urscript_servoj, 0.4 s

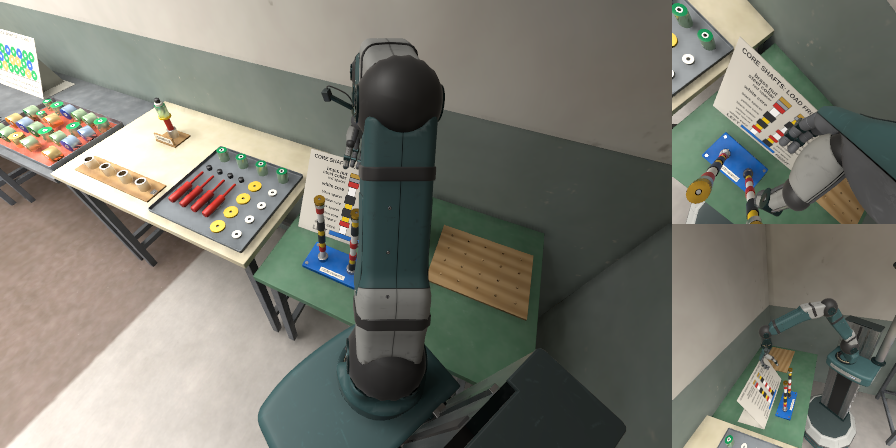R joints 35 30 86 64 25, 495 -274 1104, -29 52 -80, 40 -70 -60, 64, tips 15 7 124, 21 86 126, 4 86 125. Torso joints 700. Base. Head -36 52. Camera 1 129 1645, 50 -36 -78, -58 -81 0
servoj([0.6162, 0.5151, 1.5056, 1.1116, 0.4374])
rq_move(85)
set_thumb([0.015, 0.007, 0.124])
set_index([0.021, 0.086, 0.126])
set_middle([0.004, 0.086, 0.125])
set_torso([0.700])
set_base([0.000, 0.000, 0.0000])
set_head([-0.6208, 0.9018])

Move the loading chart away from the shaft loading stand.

servoj([0.6777, 0.7387, 1.1864, 1.1689, 0.3833])
set_base([0.000, 0.000, 0.0003])
